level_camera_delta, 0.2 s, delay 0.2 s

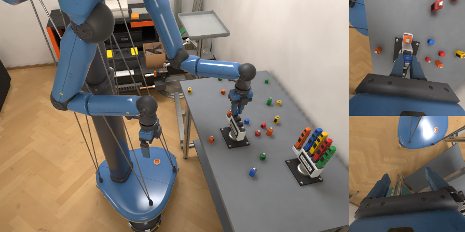R -91 818 626, 0 100 0, 28 0 96, 94. L 301 826 837, 0 100 0, 98 0 21, 21. Base. Camera 1770, 1 72 70, 100 -1 0

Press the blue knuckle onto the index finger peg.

R500500500 L499506500500500500479 B500500500
